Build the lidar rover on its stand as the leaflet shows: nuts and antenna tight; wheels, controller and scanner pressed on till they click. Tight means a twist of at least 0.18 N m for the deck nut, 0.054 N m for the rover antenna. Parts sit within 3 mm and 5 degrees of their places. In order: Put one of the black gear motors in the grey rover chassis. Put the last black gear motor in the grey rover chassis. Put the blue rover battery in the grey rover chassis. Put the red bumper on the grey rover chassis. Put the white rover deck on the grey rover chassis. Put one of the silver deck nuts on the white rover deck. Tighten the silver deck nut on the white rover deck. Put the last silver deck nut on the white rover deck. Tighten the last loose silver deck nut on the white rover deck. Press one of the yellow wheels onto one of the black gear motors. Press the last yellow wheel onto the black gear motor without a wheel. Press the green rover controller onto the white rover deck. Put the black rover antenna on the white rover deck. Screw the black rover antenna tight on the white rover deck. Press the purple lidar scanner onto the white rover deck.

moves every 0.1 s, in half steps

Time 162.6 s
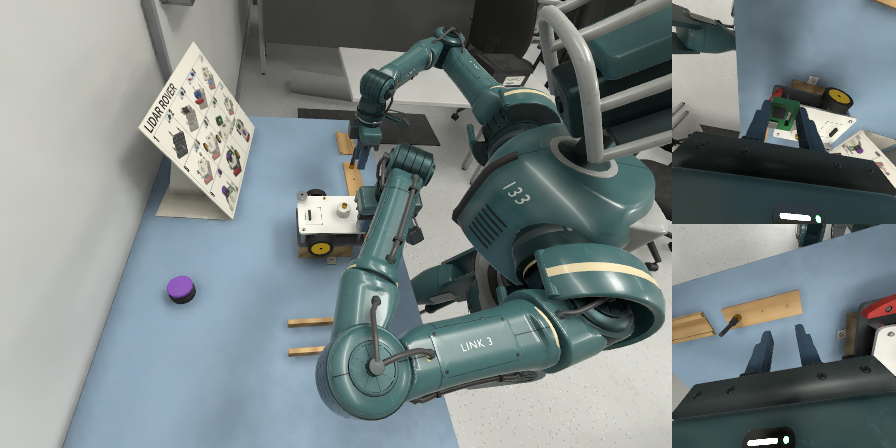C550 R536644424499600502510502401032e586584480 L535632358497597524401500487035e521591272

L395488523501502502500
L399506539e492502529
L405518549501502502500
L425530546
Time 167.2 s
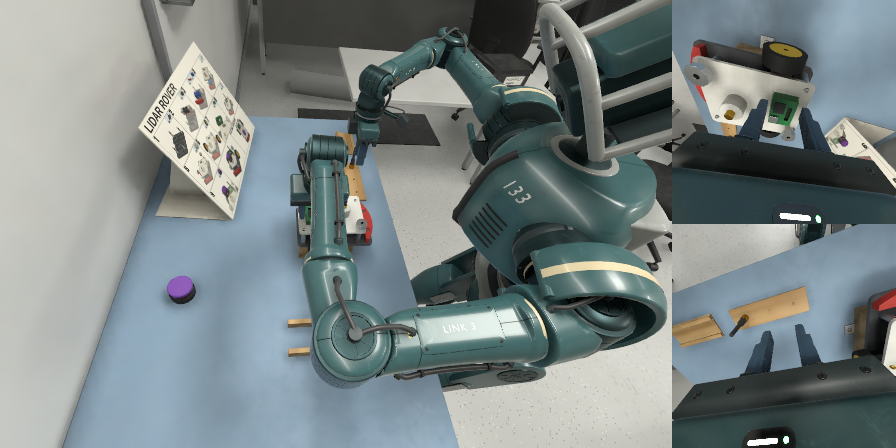C550 R536643429500600502502502400032e591585481 L506638369497597524401499488045e518595281

R495498598500540500500 L473470459493488498525e505474479
R498508589500536500500e551516510 L456490436489480498500e508480465
R500514566500528500500e537508507 L445504418486474497500
R501516540500516500500 L441514407485472495500
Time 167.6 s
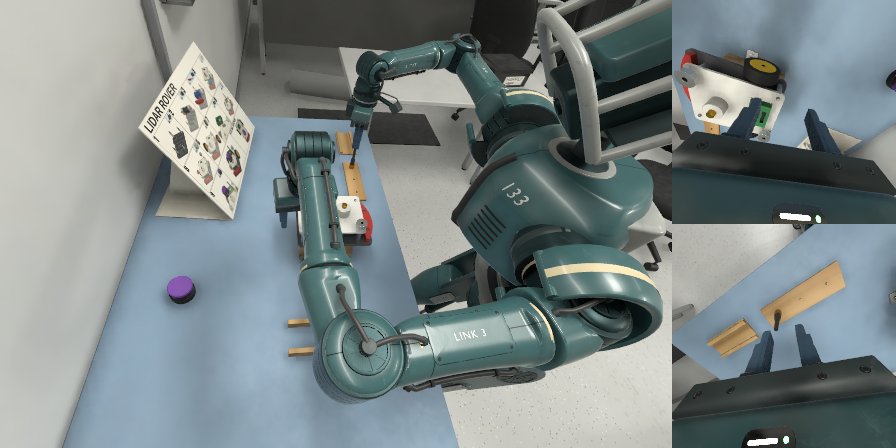C550 R535644447500600501477501403032e601588484 L498635357495599516403499475066e520591275

R500516517502508499500 L442520404483472496500
R500512506 L441526403483472494500
L443526408485474495500
R500500500 L450526421487478494500
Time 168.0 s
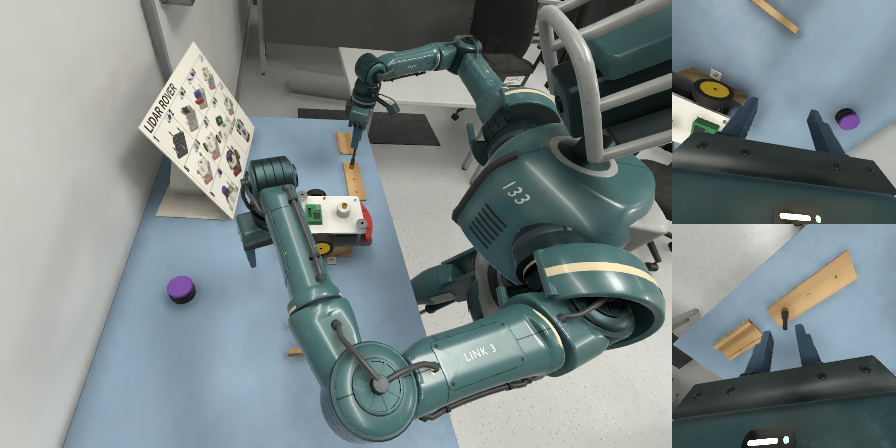C550 R535647450500600502473502404032e602589484 L486640336498600504410500456070e522593267

L461522438490482495500
L475516458493488498500
L486510473496492500500
hold
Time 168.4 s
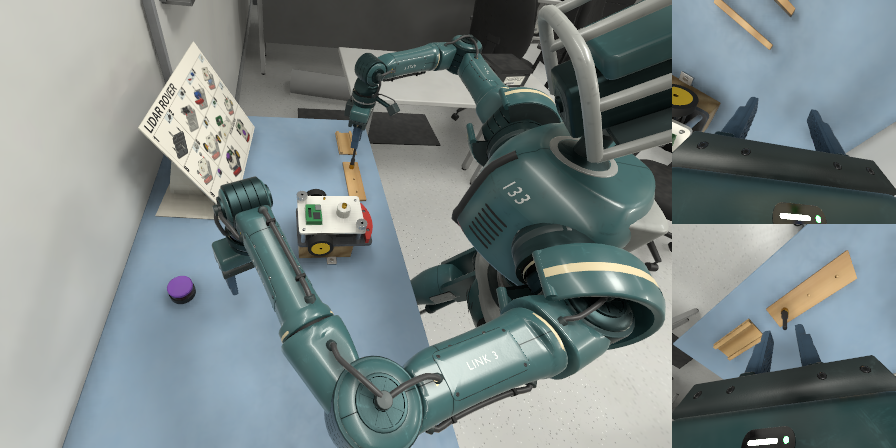C550 R535646450500600502473502404032e602589484 L480644327500600499415499448070e523594264

L497500497
hold
hold
R503520497
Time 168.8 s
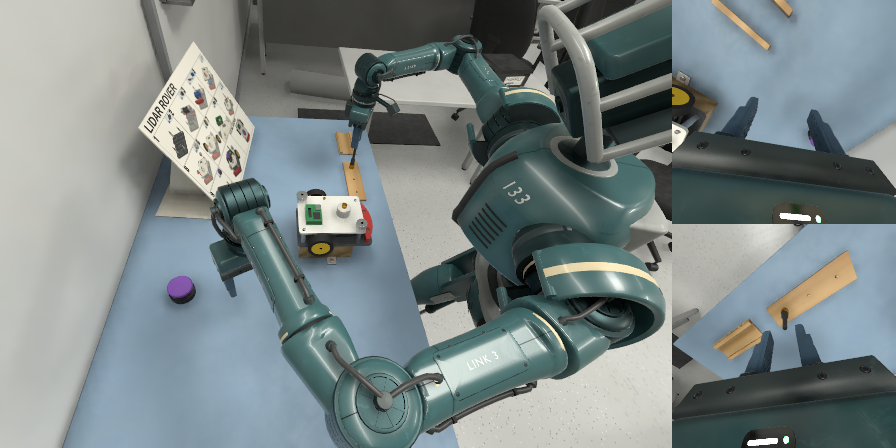C550 R535646450500600502473502404032e602589484 L480644326500600498415499447070e523594264

R505538496
R504550499
R500550500
R500548500
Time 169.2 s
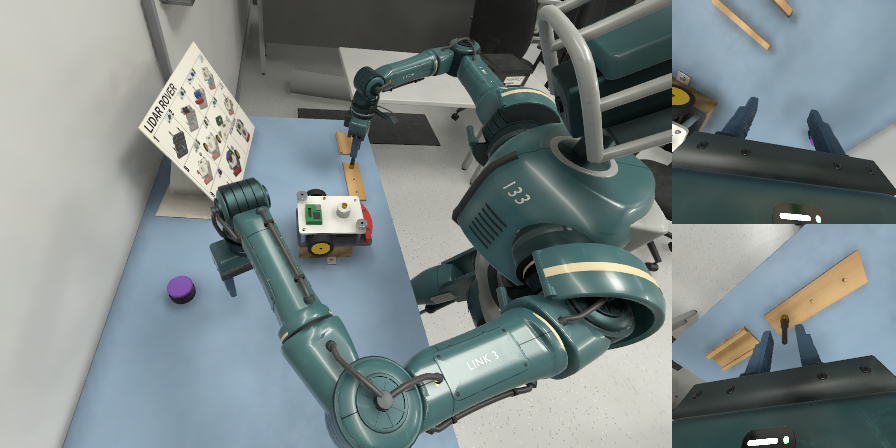C550 R536656449500600502473502404032e602591484 L480644326500600498415499447070e523594264

R500548500
R500544500
R498538501
R500528500
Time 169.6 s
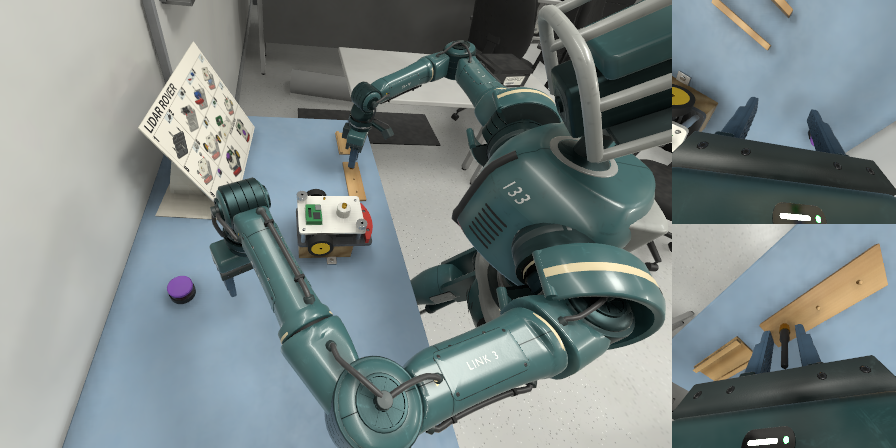C550 R536664449501600502473502404032e600593484 L480644326500600498415499447070e523594264

R500518500
R500508500
hold
hold
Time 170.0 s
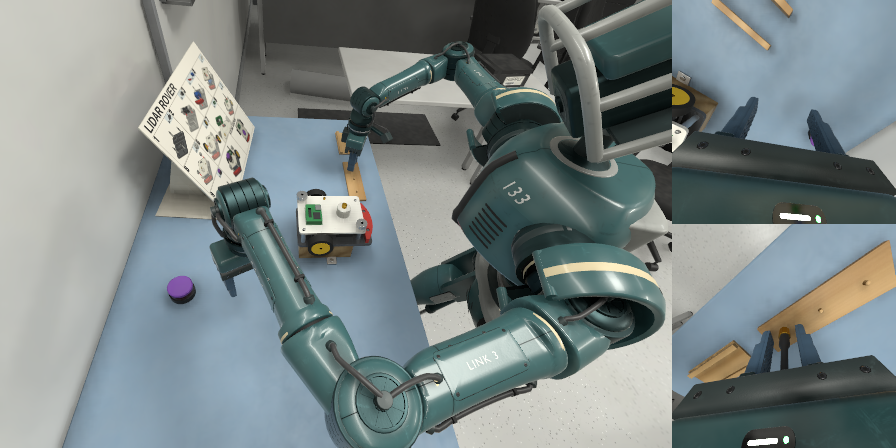C550 R536668449500600502473502404032e600593484 L480644326500600498415499447070e523594264

R500500500498500501468
hold
R500500500500500500500
hold
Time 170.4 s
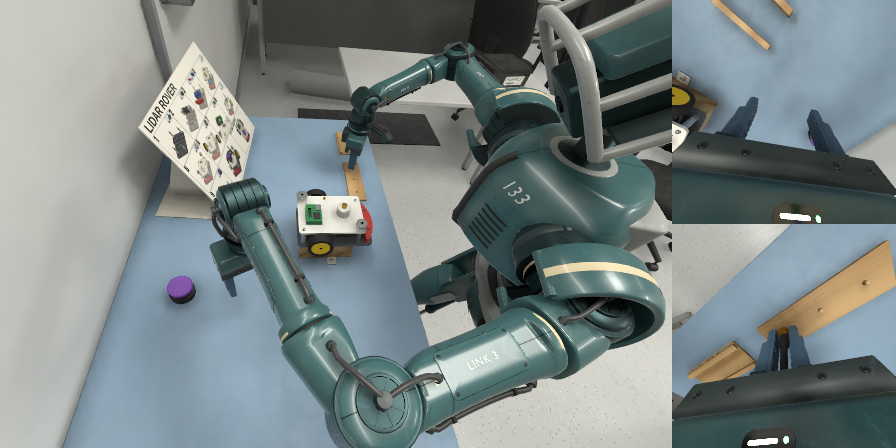C550 R536668449500600502473502404015e600593484 L480644326500600498415499447070e523594264

hold
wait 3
R497480499
R495460493500496500500
R489448470500486500500
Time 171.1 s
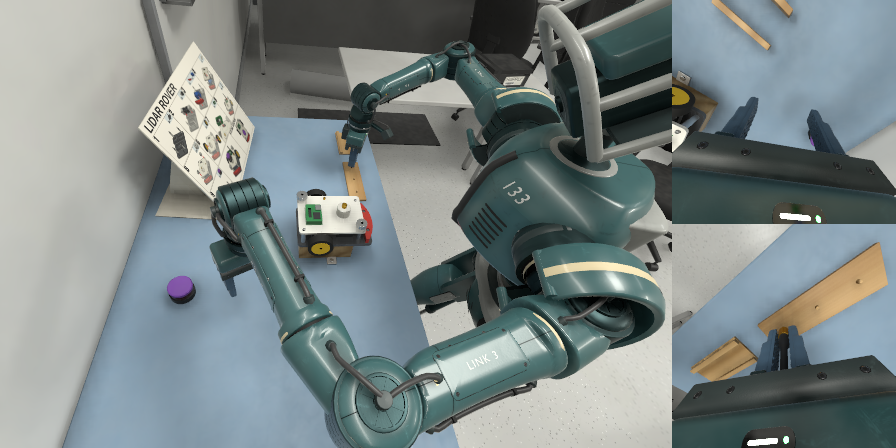C550 R535664449500600502474502403014e600592484 L480644326500600498415499447070e523594264

R481448445500474500500e457476489
R473448425500464500500 Le500496500
R470448415500460500500e429470478
R466452412500456500500
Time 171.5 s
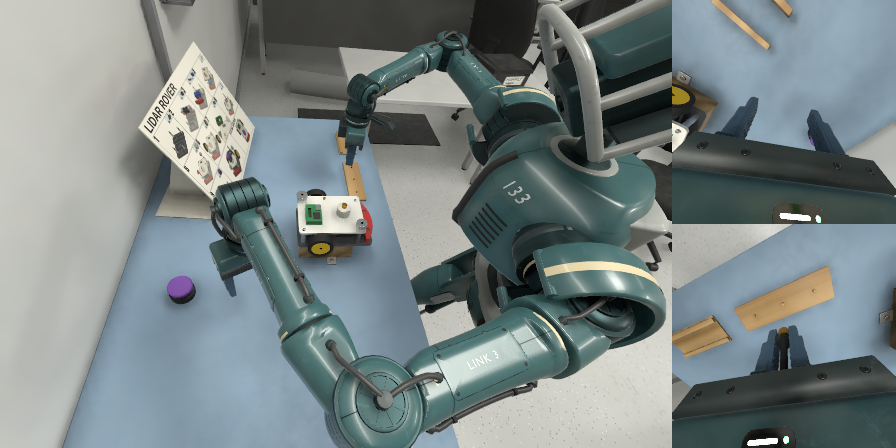C550 R530652434499600502498502400014e589586481 L480643326500600498415499447070e523593264

R466458410499456498500
R463456409500456500500
R467458408500456500500
R466462406498454501500e425470445
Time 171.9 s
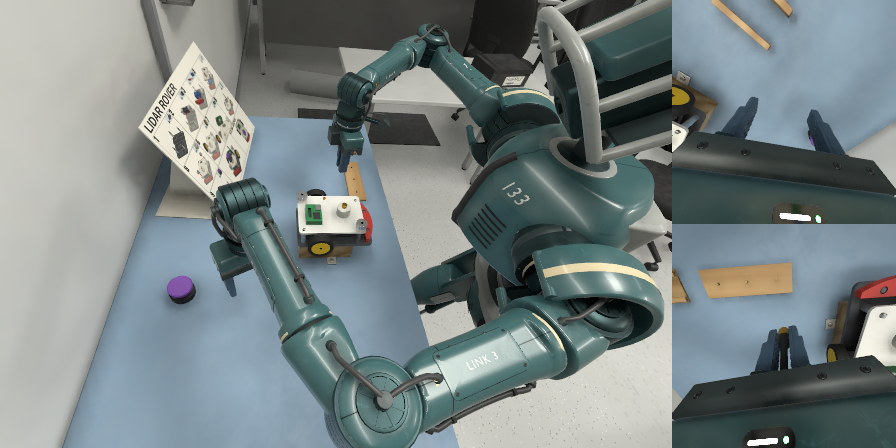C550 R523643415499600502530502405014e572581472 L480644326500600498415499447070e523594264

R465466404498454501500
R466470406500454500500
R467474408500454500500
R472488423498462501500
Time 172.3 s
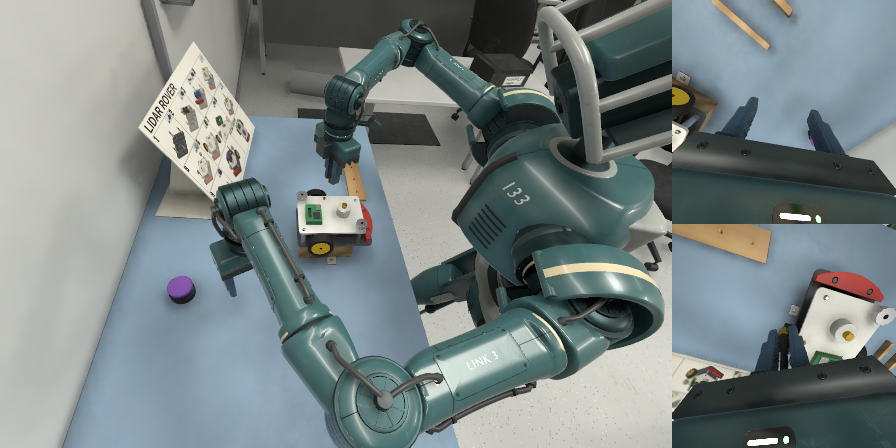C550 R516637395499600502561502421014e556577458 L480644326500600498415499447070e523594264

R480502443498472501500
R488512468498486501500
R495516487500494500500
hold
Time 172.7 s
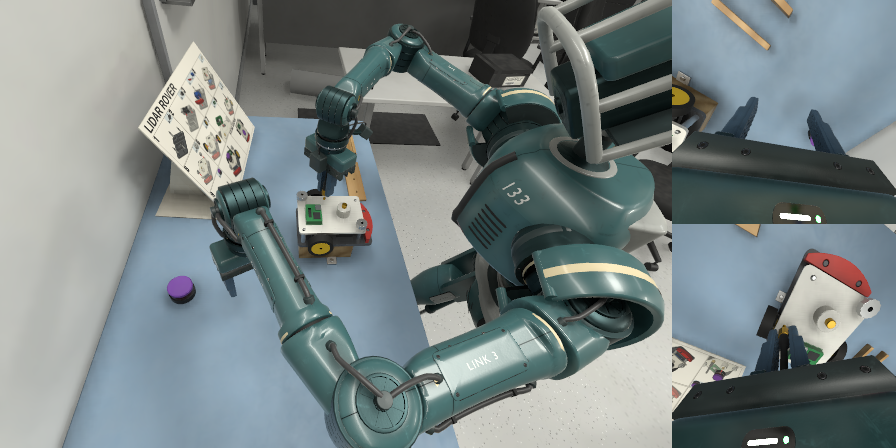C550 R513638386499600501571501429014e551578451 L480644326500600498415499447070e523594264

hold
hold
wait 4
R498506501
R498512501
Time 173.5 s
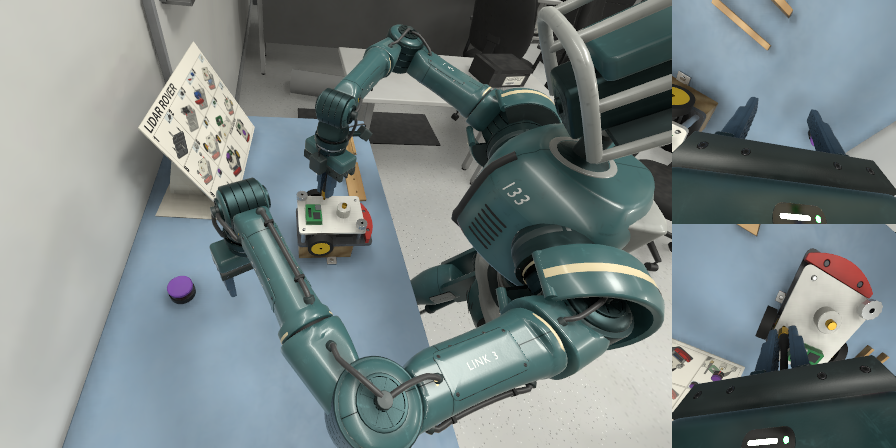C550 R513639386499600501571502430014e551578451 L480644326500600498415499447070e523594264

R501512502
R501510502
R500508500
R500508500
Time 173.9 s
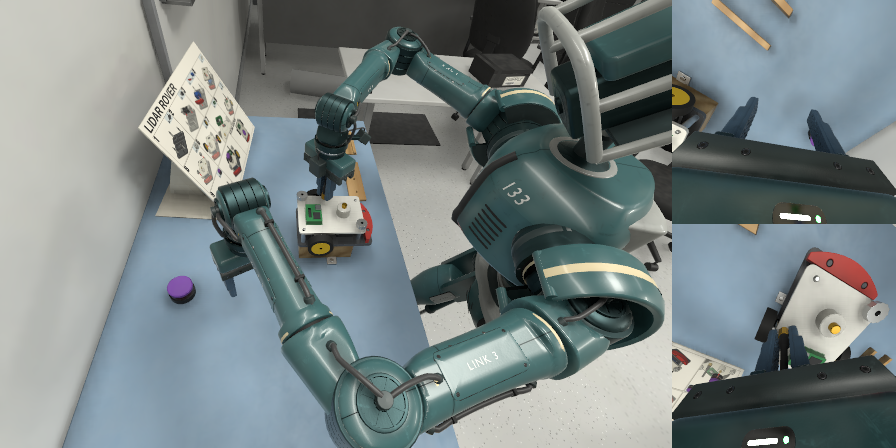C550 R513641387499600501571502430014e551579451 L480644326500600498415499447070e523594264

Re502494499
hold
L500500500
hold
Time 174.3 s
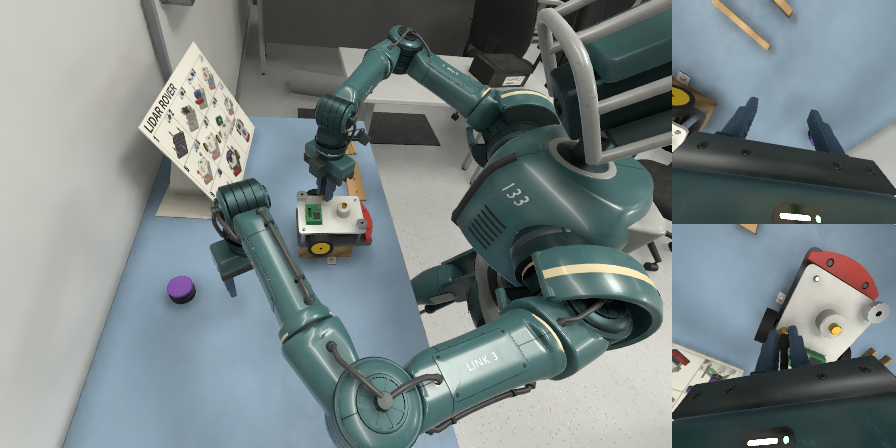C550 R513642387499600501571502430014e551579451 L480644326500600498415499447070e523594264

hold
R500502500500546500500
R500502500500592500500
R500502500500612500500
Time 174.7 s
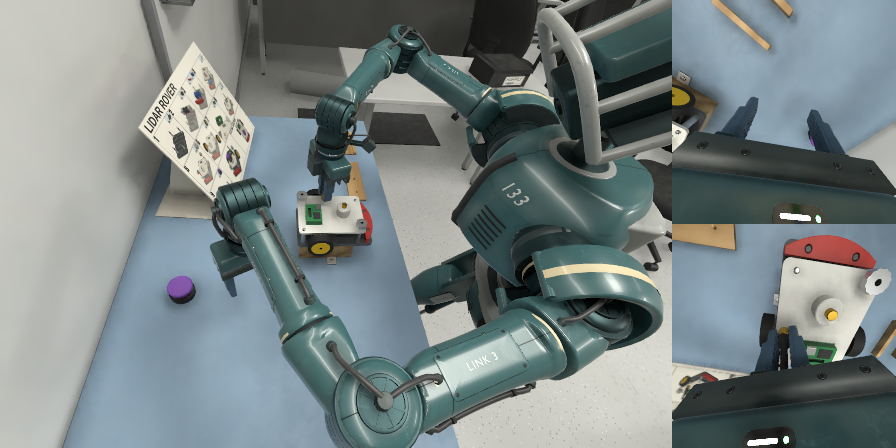C550 R513642387499600501536502407014e551578451 L480644326500600498415499447070e523594264

R500502500500614500500e501486497
R500502500500612500500e501482497
R500502500500614500500e501484497
R500502500500612500500e501488497
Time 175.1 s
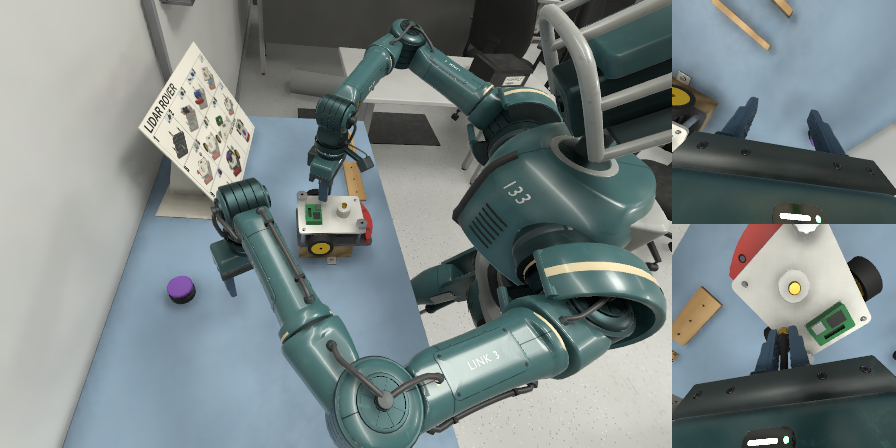C550 R513642386501600501455502411014e551575451 L480644326500600498415499447070e523593264

R500502500500612500500e502486495
R499502503500610500500
R499502503500612500500
R499502503502612499500
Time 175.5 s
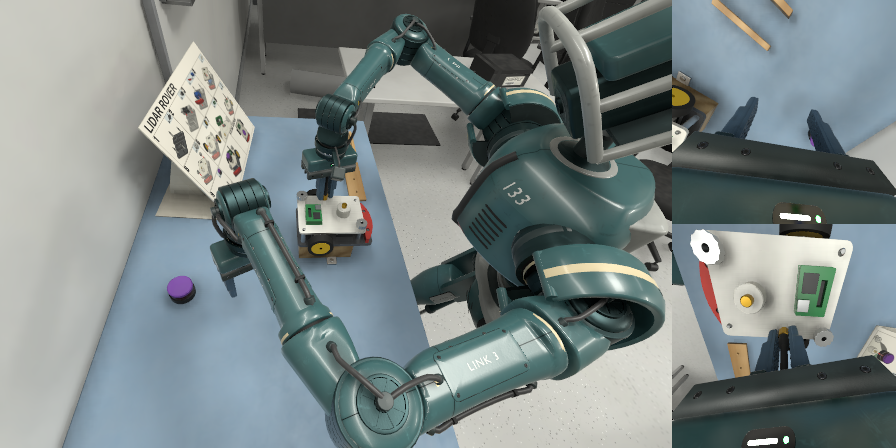C550 R513642386502600500404502471014e552572450 L480644326500600499415499447070e523594264

R500502500502612499500e501480491
R500502500500612500500e503478490
R501502502500614500500e503480492
R501502502502612499500e502484493
